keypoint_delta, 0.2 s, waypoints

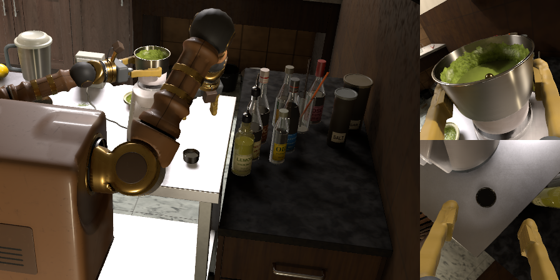R 17 790 1432, -14 94 32, 92 0 39, 78. L -141 714 1564, 82 7 57, 57 0 -82, 98. Camera 1857, 3 52 85, 100 -6 0

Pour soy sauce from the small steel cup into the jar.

R500500500 L500506500493500511507500490
